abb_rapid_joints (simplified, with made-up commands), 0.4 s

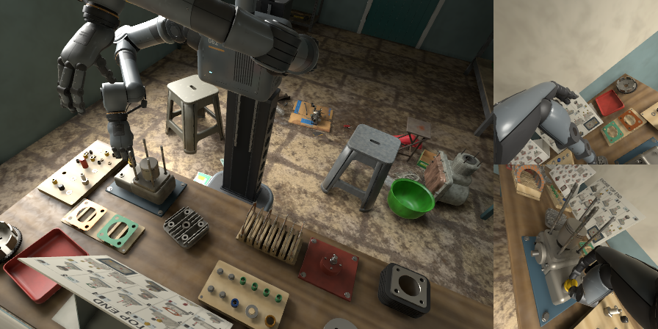R joints -4 67 -22 135 50 -53 10, 444 -214 73, 0 0 -100, 77 64 -1, 2, tips 14 34 123, 25 59 124, 6 45 63, -14 43 56. L joints 112 29 -65 64 -105 91 -122, 580 -112 455, 0 0 -100, -100 0 0, 96, tips 17 13 122, 29 -106 123, 6 -107 125, -18 -107 121. Torso joints 685. Base. Camera 947 399 832, -65 -24 -72, -43 90 9
T_ROB_R: MoveAbsJ [-4.5,67.4,-21.5,134.9,50.3,-52.7,9.7], v10, fine, tool0;
T_ROB_R: g_MoveTo 2.0;
T_ROB_R: Set_thumb [13.7,33.8,122.7];
T_ROB_R: Set_index [24.6,59.3,124.2];
T_ROB_R: Set_middle [5.6,45.2,63.4];
T_ROB_R: Set_ring [-13.6,43.4,56.0];
T_ROB_L: MoveAbsJ [111.9,29.1,-65.4,64.2,-104.6,91.1,-122.0], v10, fine, tool0;
T_ROB_L: g_MoveTo 96.0;
T_ROB_L: Set_thumb [16.8,12.6,122.0];
T_ROB_L: Set_index [29.1,-106.0,123.5];
T_ROB_L: Set_middle [5.6,-106.9,124.6];
T_ROB_L: Set_ring [-18.0,-107.0,121.0];
Set_torso [684.6];
Set_base [0.0,0.0,0.0];

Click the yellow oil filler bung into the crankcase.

T_ROB_R: MoveAbsJ [-4.5,67.7,-21.1,134.9,50.8,-52.6,9.4], v10, fine, tool0;
T_ROB_R: g_MoveTo 5.2;
T_ROB_R: Set_thumb [13.9,31.1,122.7];
T_ROB_R: Set_index [24.8,62.0,124.7];
T_ROB_R: Set_middle [5.6,45.2,63.5];
T_ROB_R: Set_ring [-13.5,43.5,56.1];
T_ROB_L: MoveAbsJ [111.9,28.9,-65.4,64.1,-104.6,91.1,-122.0], v10, fine, tool0;
